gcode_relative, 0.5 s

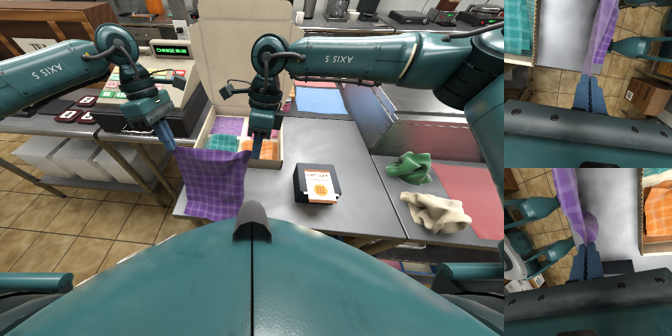R 398 -10 183, -23 12 -97, 97 -9 -24, 2. L 418 210 192, -26 -18 -95, -96 10 24, 2. Base. Head 0 52. Camera 105 0 497, 62 0 -79, 0 -100 0

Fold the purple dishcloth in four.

T1 G91 G1 X24.0 Y-2.3 Z-17.7 A0.0 B-2.2 C0.1 S0.0
T2 G91 G1 X24.0 Y-0.9 Z-19.4 A0.0 B-1.9 C-0.1 S0.0
